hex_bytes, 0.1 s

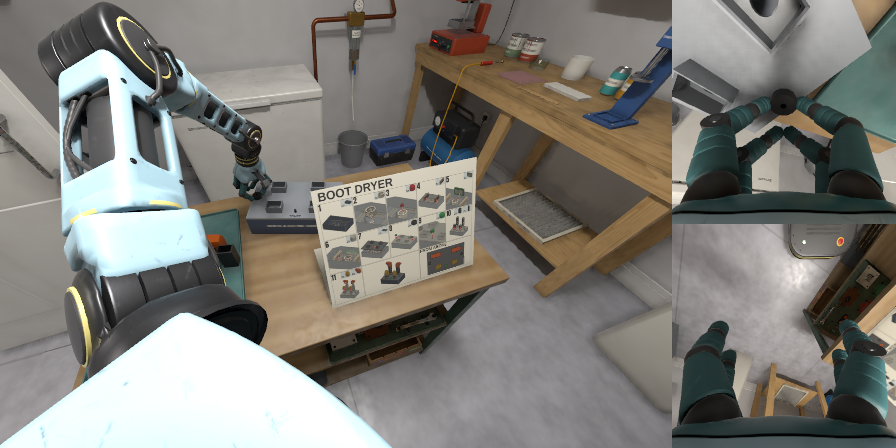R 414 289 -9, 0 100 0, -74 0 67, 112, tips 19 -66 131, 19 66 131, -19 66 131, -19 -66 131. L -261 503 591, -18 97 18, -72 0 -69, 23, tips 19 19 130, 19 -20 130, -19 -8 129, -19 7 129. Base. Head 42 48. Camera 603, 0 75 67, 100 0 0

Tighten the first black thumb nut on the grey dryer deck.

8008008008008008000008008008008008008008008008008008008008008008008187EF817ECD8007EA7EE8008377DF8008527DF8007AC7DF800800800800800
